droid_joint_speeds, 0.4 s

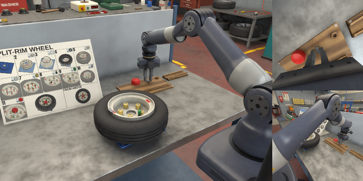R joints 2 67 41 0 71 16, 694 -22 32, 0 0 -100, -31 -95 0, 19. Torso joints 530. Base. Camera -202 661 573, 73 -49 -48, -55 -83 2

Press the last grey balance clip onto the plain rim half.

[0.00, 0.02, 0.01, 0.00, -0.02, 0.00, 0.82, 0.000, 0.000, 0.000, 0.000]
